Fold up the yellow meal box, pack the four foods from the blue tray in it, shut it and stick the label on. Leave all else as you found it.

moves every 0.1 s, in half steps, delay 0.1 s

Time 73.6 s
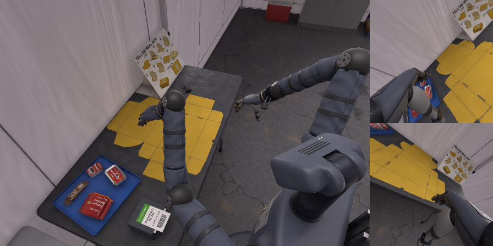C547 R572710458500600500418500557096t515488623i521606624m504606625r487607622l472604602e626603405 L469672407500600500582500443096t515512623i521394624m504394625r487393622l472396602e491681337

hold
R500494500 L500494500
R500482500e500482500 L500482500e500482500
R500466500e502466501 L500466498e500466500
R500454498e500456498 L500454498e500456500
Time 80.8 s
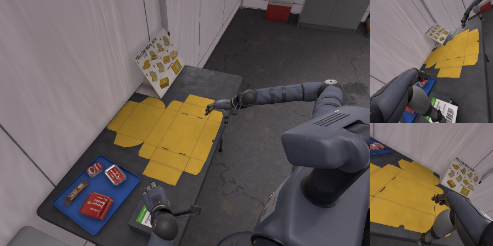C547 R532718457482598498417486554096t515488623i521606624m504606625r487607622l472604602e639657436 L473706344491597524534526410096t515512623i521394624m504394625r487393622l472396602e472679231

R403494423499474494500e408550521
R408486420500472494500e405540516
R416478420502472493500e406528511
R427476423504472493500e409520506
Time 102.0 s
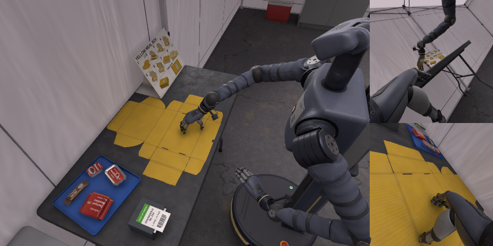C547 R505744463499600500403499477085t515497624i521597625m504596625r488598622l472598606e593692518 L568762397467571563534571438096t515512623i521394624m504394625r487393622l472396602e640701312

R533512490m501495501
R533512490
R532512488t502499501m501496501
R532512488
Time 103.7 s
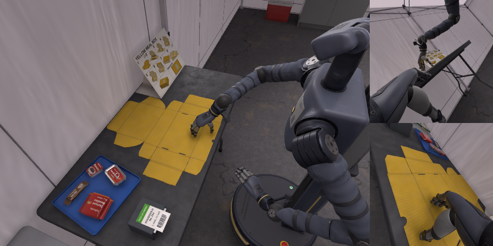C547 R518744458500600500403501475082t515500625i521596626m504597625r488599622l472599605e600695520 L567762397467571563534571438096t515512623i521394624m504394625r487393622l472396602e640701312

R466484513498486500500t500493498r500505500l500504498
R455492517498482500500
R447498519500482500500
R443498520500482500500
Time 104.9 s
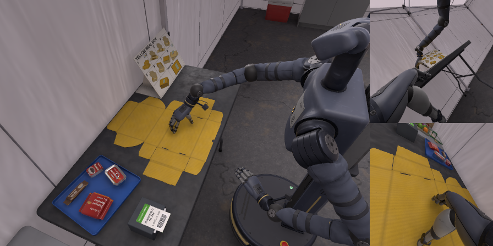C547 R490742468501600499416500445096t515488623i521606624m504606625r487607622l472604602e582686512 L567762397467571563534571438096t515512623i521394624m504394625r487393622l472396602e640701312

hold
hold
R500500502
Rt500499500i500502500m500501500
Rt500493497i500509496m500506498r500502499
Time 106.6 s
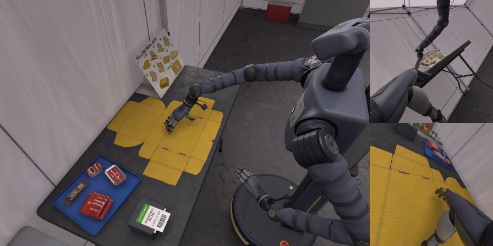C547 R489743469500600499416500445096t515464606i525628610m504625615r484626610l469625583e582686511 L567762397467571563534571438096t515512623i521394624m504394625r487393622l472396602e640701312

Rm500500502r500503499
Ri500502499m500502501r500503499
Rm500503500r500503499
Ri500502499m500503500r500503498
Ri500502499m500504500r500504498
Ri500502499m500504500
Ri500502498m500504499r500503499
Ri500502498m500505498r500503498
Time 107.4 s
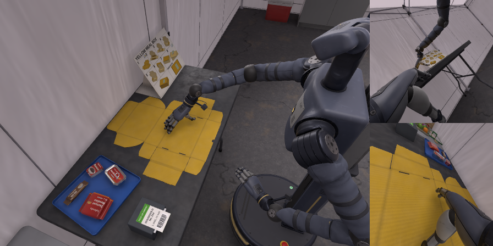C547 R489743469500600499416500445096t515464606i525634607m504631617r484635607l469625583e582686511 L567762397467571563534571438096t515512623i521394624m504394625r487393622l472396602e640701312

R499504496m500505498
R498508490500500502500i500501500
R497512486m500504498
R497512486500498502500m500504498
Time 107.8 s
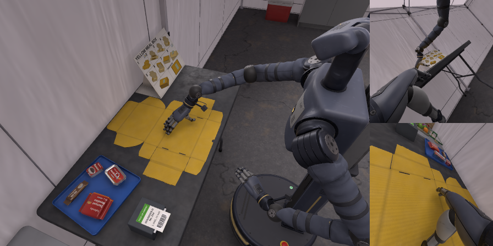C547 R489744467500600500416499445096t515464606i525636605m504636615r484638605l469625583e581687510 L567762397467571563534571438096t515512623i521394624m504394625r487393622l472396602e640701312

R497510488
R497510486499500502500m500503499
R498508490m500503498
R499504496500500502500
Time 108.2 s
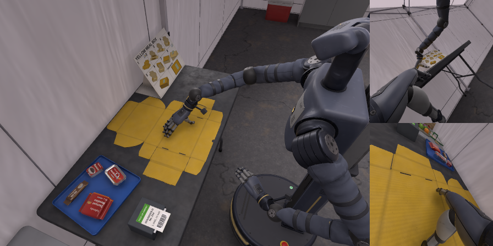C547 R488746465498600499417498445096t515464606i525636605m504641613r484638605l469625583e581688508 L567762397467571563534571438096t515512623i521394624m504394625r487393622l472396602e640701312

Rm500501499
hold
hold
R500502500
R500504500
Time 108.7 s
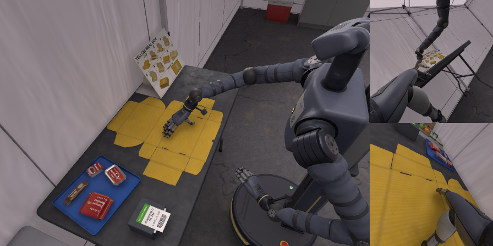C547 R488747465498600499417498445096t515464606i525636606m504642611r484638605l469625583e581688508 L567762397467571563534571438096t515512623i521394624m504394625r487393622l472396602e640701312

R500506500
R500508500
R500508500e498496500
R500508502
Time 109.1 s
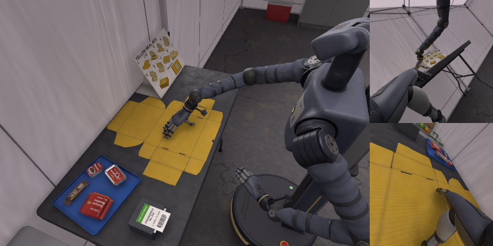C547 R488748464498600499417498445096t515464606i525636606m504642611r484638605l469625583e581689508 L567762397467571563534571438096t515512623i521394624m504394625r487393622l472396602e640701312

R500506502
R502508500
Rm500499502
R500500500m500497504
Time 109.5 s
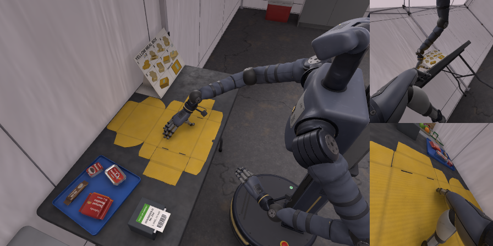C547 R488749465497600499417497445096t515464606i525636606m504643611r484638605l469625583e581689508 L568762397467571563534571438096t515512623i521394624m504394625r487393622l472396602e640701312

Rm500496505
hold
Rm500497502
Rm500500499
Rm500504495
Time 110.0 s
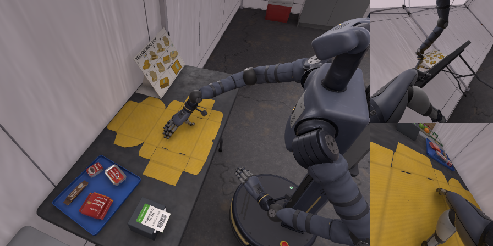C547 R488748465497600499417497445096t515464606i525636606m504642613r484638605l469625583e581689508 L568762397467571563534571438096t515512623i521394624m504394625r487393622l472396602e640701312

Rm500504495
R500504502m500504495
Rm500500499
R500504500m500498503
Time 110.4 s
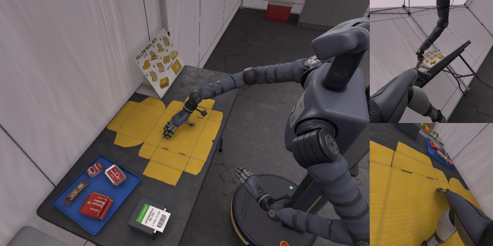C547 R488749465498600500417498445096t515464606i525636606m504646608r484638605l469625583e581689508 L567762397467571563534571438096t515512623i521394624m504394625r487393622l472396602e640701312

Rm500497504
R502506500m500497504
Rm500494505
Rt500500501m500492507
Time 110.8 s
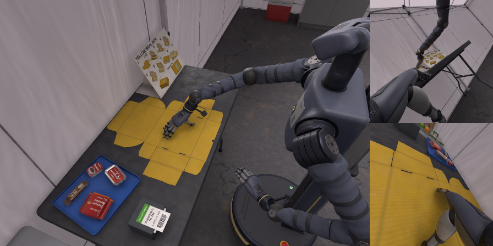C547 R488749465498600500417498445096t515463605i525636606m504645610r484638605l469625583e581689508 L568762397467571563534571438096t515512623i521394624m504394625r487393622l472396602e640701312

Rm501490507
R504508501
R508510500m501492505
R514510499m502492505
R517510496
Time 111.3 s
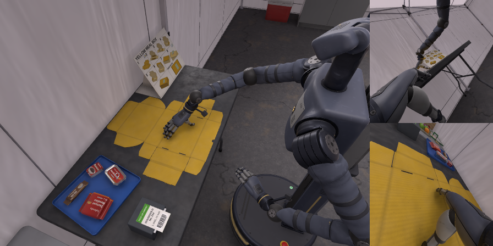C547 R488749464497600499417497445096t514463606i525636606m504641612r484638605l469625583e581689508 L568762397467571563534571438096t515512623i521394624m504394625r487393622l472396602e640701312

R519510495m501502499
R519510493
R519510493
R519508493m501501500
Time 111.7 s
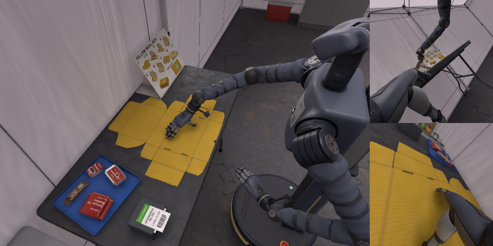C547 R492749463497600500417497445096t513463606i525636606m504644610r484638605l469625583e584690510 L568762397467571563534571438096t515512623i521394624m504394625r487393622l472396602e640701312

R519508493m502499501
R517508494m502497503
R515508494
R511508495
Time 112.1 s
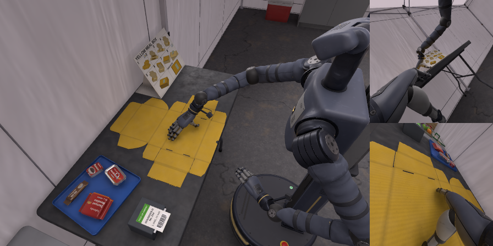C547 R495749462497600500417498445096t513463606i525636606m504645611r484638605l469625583e585690512 L568762397467571563534571438096t515512623i521394624m504394625r487393622l472396602e640701312

R508508498
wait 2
R504508499
R508508498
R515508494
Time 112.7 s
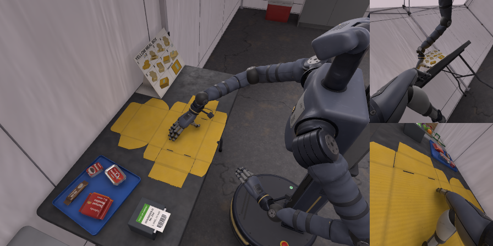C547 R496749461497600500417498445096t513463606i525636606m504645611r484638605l469625583e586690512 L568762397467571563534571438096t515512623i521394624m504394625r487393622l472396602e640701312

R523508492m500498501
R528508489m499499500
R530508488
R532508488m500497502
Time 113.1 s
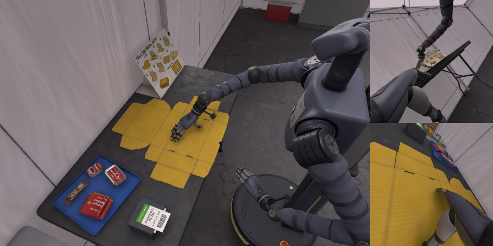C547 R499749460497600500417498445096t513463606i525636606m504645610r484638605l469625583e588691514 L568762397467571563534571438096t515512623i521394624m504394625r487393622l472396602e640701312

R534508487m501495504
R534508487m502492505
R534508487
R536508487
